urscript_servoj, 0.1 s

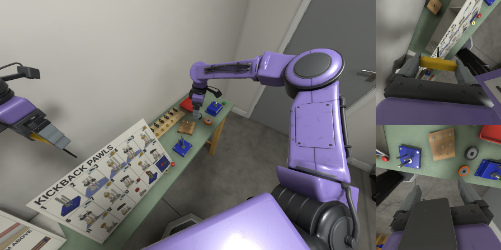R joints 129 32 36 84 -28 -81 -2, 572 -249 217, 0 0 -100, 81 -58 0, 94. L joints 152 53 56 107 85 122 -32, 424 246 412, 0 0 -100, -58 -81 0, 83. Torso joints 834. Base. Camera 123 -27 686, 61 -22 -76, -35 -94 0
servoj([2.2559, 0.5498, 0.6342, 1.4709, -0.4972, -1.4082, -0.0410]) # right
rq_move(0) # right
servoj([2.6456, 0.9284, 0.9780, 1.8622, 1.4769, 2.1362, -0.5649]) # left
rq_move(30) # left
set_torso([0.834])
set_base([0.000, 0.000, 0.0000])

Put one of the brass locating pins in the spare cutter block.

servoj([2.2459, 0.5433, 0.6320, 1.4640, -0.4981, -1.3972, -0.0342]) # right
rq_move(56) # left
set_base([0.000, 0.000, -0.0002])
